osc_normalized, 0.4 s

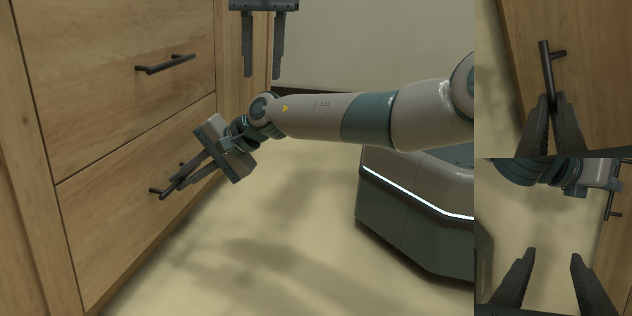R 497 220 402, 0 0 -100, 100 0 0, 49. L 634 354 188, 76 0 -65, 65 0 76, 12. Camera 279 958 558, 32 -85 -42, -94 -35 0

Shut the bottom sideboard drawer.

[-0.001, -0.002, -0.003, 0.000, 0.000, 0.000, 0.24, -0.004, 0.002, 0.004, 0.000, 0.000, 0.000, 0.50]
